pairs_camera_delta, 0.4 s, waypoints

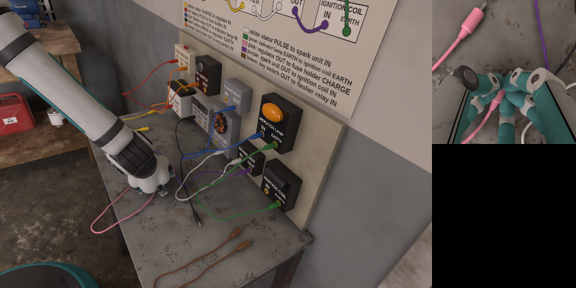R -163 100 751, 0 34 94, 92 37 -13, 8, tips 0 -12 144, 10 -4 144, 6 8 144, -5 14 146, -12 -8 146. Base. Camera 553, 5 -80 -59

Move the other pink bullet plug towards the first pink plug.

position x=+0 y=-9 z=-7 rotation rx=+0.0 ry=+0.1 rz=+0.0 grip=+17 thumb thumb_x=+0 thumb_y=-9 thumb_z=+2 index index_x=+11 index_y=-2 index_z=+3 middle middle_x=+6 middle_y=+8 middle_z=+2 ring ring_x=-9 ring_y=+3 ring_z=+0 little little_x=-9 little_y=+2 little_z=+1 | base forward=+0 left=+0 turn_left=+0.0
